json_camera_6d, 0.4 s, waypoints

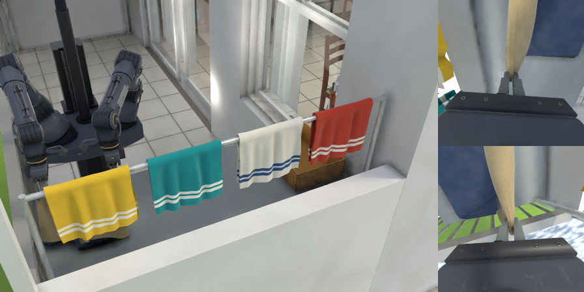R -590 164 1539, 7 91 42, 31 37 -87, 10. L -366 116 1599, 7 91 41, -32 -37 88, 7. Base. Camera 2143, 0 -80 -60
{"right": {"position": [-0.590, 0.164, 1.539], "rotation": [0.946, -0.196, 0.257, 0.315, 0.375, -0.872], "gripper": 0.010}, "left": {"position": [-0.366, 0.116, 1.599], "rotation": [-0.946, 0.194, -0.261, -0.316, -0.366, 0.875], "gripper": 0.007}, "base": [0.000, 0.000, 0.000]}

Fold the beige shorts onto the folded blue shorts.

{"right": {"position": [-0.595, 0.188, 1.511], "rotation": [0.920, -0.237, 0.313, 0.380, 0.342, -0.859], "gripper": 0.006}, "left": {"position": [-0.375, 0.130, 1.584], "rotation": [-0.921, 0.232, -0.314, -0.378, -0.333, 0.864], "gripper": 0.005}, "base": [0.000, 0.000, -0.001]}
